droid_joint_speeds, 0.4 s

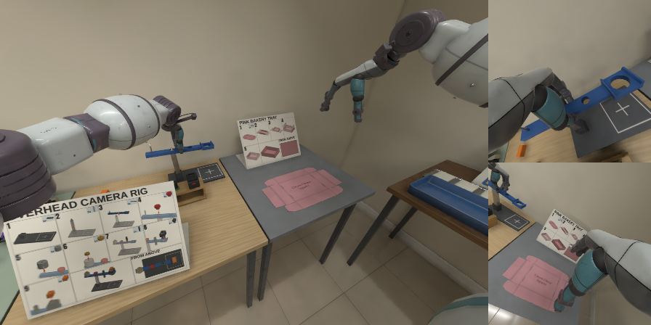R joints 34 94 15 101 91 -75 13, 619 -607 1245, 0 0 -100, 100 0 0, 119, tips 21 -13 152, 30 130 154, 6 130 155. L joints 120 6 -99 47 71 -59 50, 1022 -51 1023, 0 0 -100, -100 -1 0, 27, tips 21 -34 153, 29 -81 155, 6 -81 154. Torso joints 448. Base. Head -25 33. Camera 212 -37 1424, 76 -35 -55, -42 -91 0

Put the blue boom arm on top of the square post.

[0.00, 0.00, 0.00, 0.00, 0.00, 0.00, 0.00, 0.00, 0.000, 0.000, 0.000, 0.000, 0.000, 0.000, 0.000, 0.000, 0.000, 0.01, 0.01, 0.00, 0.02, 0.00, -0.01, 0.01, 0.75, -0.002, 0.034, 0.009, 0.000, -0.026, 0.006, 0.000, -0.014, 0.004, 0.000, 0.000, 0.000, 0.000, 0.00, 0.00]
